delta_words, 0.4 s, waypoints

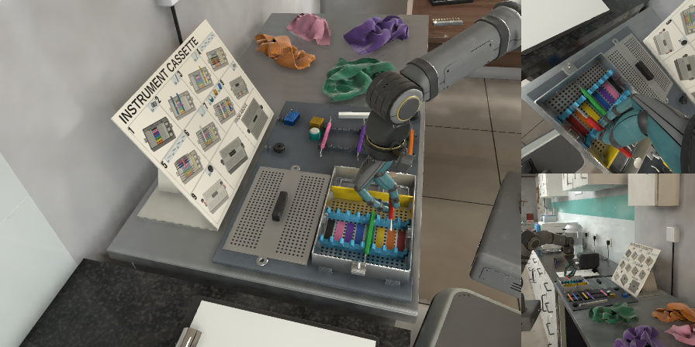R 172 560 511, 53 83 -17, -79 56 26, 5, tips 12 30 105, 18 46 105, 4 48 105. Base. Camera 642, -7 67 74, 99 11 0

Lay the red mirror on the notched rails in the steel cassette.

R right 4 down 23 near 46 tipaway 0 close 5t501511497i499493497m500496498 B500500500
